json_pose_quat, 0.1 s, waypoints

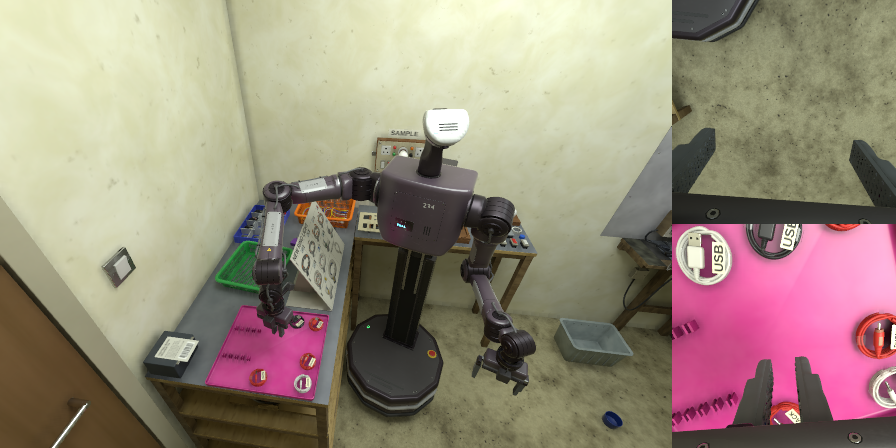R 521 -317 903, 0 0 -100, -5 100 0, 18. L 323 369 840, 0 0 -100, 0 100 0, 110. Base. Camera 991 143 1818, -72 -37 -59, -46 89 0
{"right": {"position": [0.521, -0.317, 0.903], "rotation": [0.001, -0.027, 1.000, -0.002], "gripper": 0.018}, "left": {"position": [0.323, 0.369, 0.840], "rotation": [0.001, 0.000, -1.000, 0.000], "gripper": 0.110}, "base": [0.000, 0.000, 0.000]}

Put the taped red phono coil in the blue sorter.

{"right": {"position": [0.522, -0.283, 0.900], "rotation": [0.000, -0.020, 1.000, -0.002]}, "left": {"position": [0.324, 0.368, 0.841], "rotation": [0.001, 0.000, -1.000, 0.001]}, "base": [0.000, 0.000, -0.001]}
